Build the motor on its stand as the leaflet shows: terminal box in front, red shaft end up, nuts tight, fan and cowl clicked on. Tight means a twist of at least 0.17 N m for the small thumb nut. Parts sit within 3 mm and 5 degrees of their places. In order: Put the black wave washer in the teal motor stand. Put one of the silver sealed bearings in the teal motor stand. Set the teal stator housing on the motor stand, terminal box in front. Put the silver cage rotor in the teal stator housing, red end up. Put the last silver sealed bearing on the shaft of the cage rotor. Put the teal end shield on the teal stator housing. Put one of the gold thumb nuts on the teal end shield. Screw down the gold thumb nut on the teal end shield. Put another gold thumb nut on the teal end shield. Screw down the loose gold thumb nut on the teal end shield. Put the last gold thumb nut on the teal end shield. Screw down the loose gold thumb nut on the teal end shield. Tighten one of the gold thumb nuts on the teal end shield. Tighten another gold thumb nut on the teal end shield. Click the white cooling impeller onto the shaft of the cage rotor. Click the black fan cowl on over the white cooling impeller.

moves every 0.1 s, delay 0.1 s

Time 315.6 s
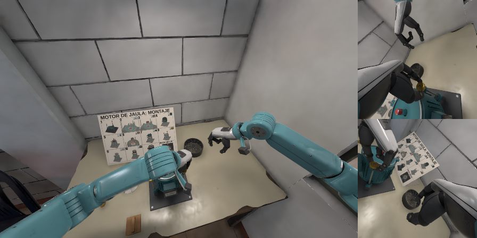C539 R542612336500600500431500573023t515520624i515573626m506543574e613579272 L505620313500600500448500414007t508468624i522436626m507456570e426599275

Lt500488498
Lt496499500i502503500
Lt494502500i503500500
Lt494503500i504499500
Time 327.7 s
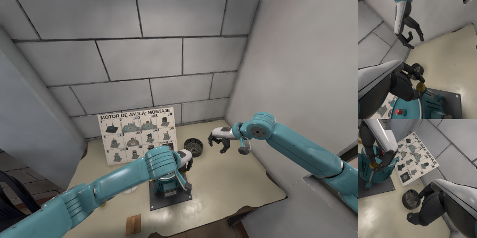C539 R542612336500600500431500573023t515520624i515573626m506543574e613579272 L505620313500600500448500415002t503465624i529439626m507456570e426599275

Lt500508500i496494500
L499501501t507510500i490493500
Lt511510500i486494500
Lt510504500i489498500
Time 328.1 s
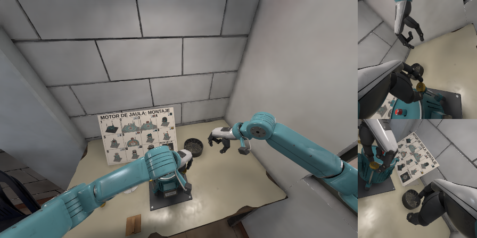C539 R542612336500600500431500573023t515520624i515573626m506543574e613579272 L504620313500600500448500414012t507472624i524433626m507456570e426599275

Lt506497499i494504499
Lt503491498i499510498
Lt502488498i501512498
Lt499491498i502511498
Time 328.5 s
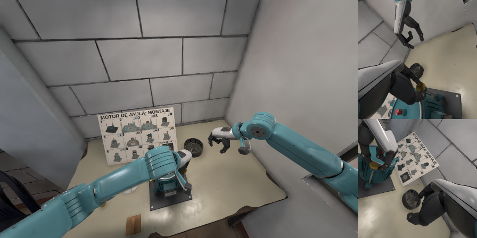C539 R542612336500600500431500573023t515520624i515573626m506543574e613579272 L505620313499600500448500415010t515470623i515435625m507456570e426599275

Lt498491498
Lt497491498i503510497
Lt496490498i504510497
Lt496489498i505511497
Lt496488498i505512497
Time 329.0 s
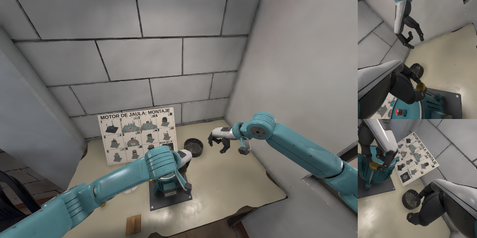C539 R542612336500600500431500573023t515520624i515573626m506543574e613579272 L505620313500600500448500415009t512470624i518436626m507456570e426599275

Lt497487498
Li502513497
Lt501488498
Lt496499500i503502500
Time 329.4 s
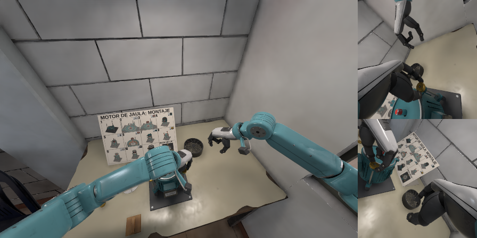C539 R542612336500600500431500573023t515520624i515573626m506543574e613579272 L505620313500600500448500415003t504466624i526438626m507456570e426599275

Lt494502500i504499500
Lt494503500i503498500
Lt498506500i499495500
Lt504509500i492493500
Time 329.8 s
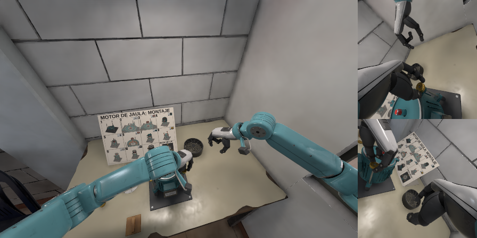C539 R542612336500600500431500573023t515520624i515573626m506543574e613579272 L505620313500600500448500415003t503465624i531439626m507456570e426599275

Lt510510500i487493500
Lt511507500i487496500
Lt508500499i492502499
Lt504493498i497508498
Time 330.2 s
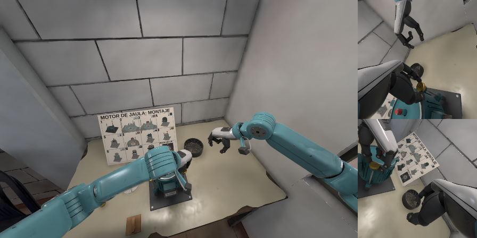C539 R542612336500600500431500573023t515520624i515573626m506543574e613579272 L505620313500600500448500414016t511474624i518431626m507456570e426599275

Lt502488498i501512498
Lt499490498i502511498
Lt498491498
Lt497491498i502510498
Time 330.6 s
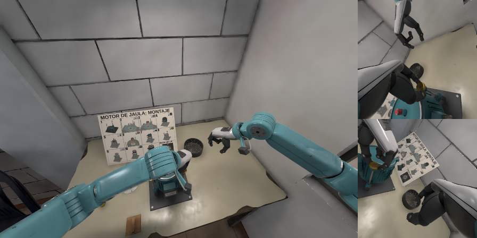C539 R542612336500600500431500573023t515520624i515573626m506543574e613579272 L505620313500600500448500415009t515470624i516436625m507456570e426599275

Lt497490498i504510498
Lt497489498i505510497
Lt497488498i505511497
Lt497488498i503512497
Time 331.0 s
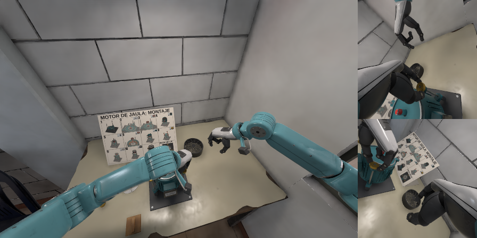C539 R542612336500600500431500573023t515520624i515573626m506543574e613579272 L505620313500600500448500414008t510469624i520436626m507456570e426599275

Lt498488498i502512497
Lt500488498i501512497
Lt497498500i503503500
Lt495501500i503500500
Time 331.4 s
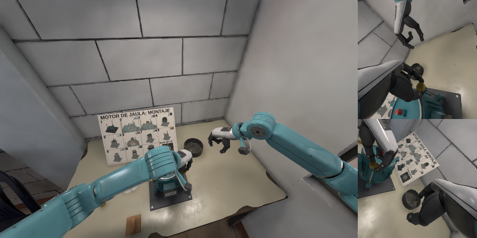C539 R542612336500600500431500573023t515520624i515573626m506543574e613579272 L505620313500600500448500415002t504465624i527440626m507456570e426599275

Lt494502500i504498500
Lt496504500i501496500
Lt502508500i495493500
Lt508510500i488493500
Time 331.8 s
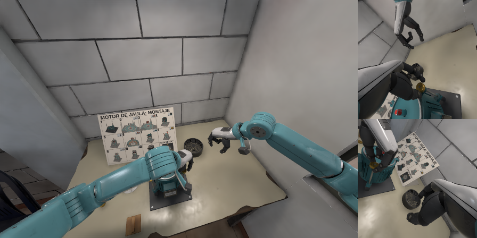C539 R542612336500600500431500573023t515520624i515573626m506543574e613579272 L505620313500600500448500415003t503465624i531438626m507456570e426599275

L499501500t512509500i486494500
Lt509503499i490499499
Lt505496499i495505499
Lt502490498i499511498
